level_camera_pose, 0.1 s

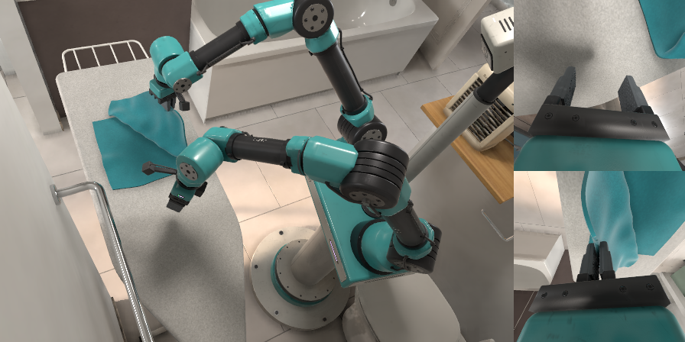R -98 919 804, -1 100 0, -71 -1 -70, 6. L -28 918 493, -21 98 5, 26 0 97, 70. Camera 1939, 16 83 53, 98 -19 0
R475730451499600500429499430006 L493730373479598505526500597070

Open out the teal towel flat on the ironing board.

R480730459499600500421499439006 L483732381479598505526500597070
